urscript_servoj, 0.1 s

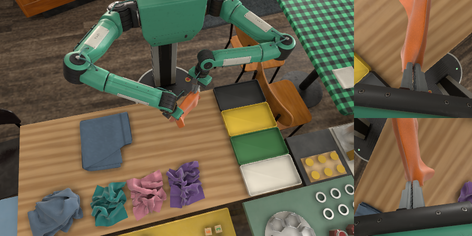R joints 108 32 -114 102 -64 67 -68, 546 -93 210, -15 20 -97, 79 61 0, 2. L joints 89 34 -90 129 -101 79 43, 440 44 210, 16 -20 -97, -79 -61 0, 4. Torso joints 657. Base. Camera 1034 -239 1293, -39 13 -91, 25 97 3
servoj([1.8762, 0.5668, -1.9828, 1.7787, -1.1157, 1.1732, -1.1869]) # right
rq_move(250) # right
servoj([1.5583, 0.5911, -1.5720, 2.2438, -1.7638, 1.3817, 0.7584]) # left
rq_move(246) # left
set_torso([0.657])
set_base([0.000, 0.000, 0.0000])

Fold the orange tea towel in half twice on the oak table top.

servoj([1.9074, 0.5978, -1.9976, 1.8485, -1.1322, 1.1296, -1.0241]) # right
rq_move(248) # right
servoj([1.5632, 0.6189, -1.5581, 2.2219, -1.7124, 1.3634, 0.5754]) # left
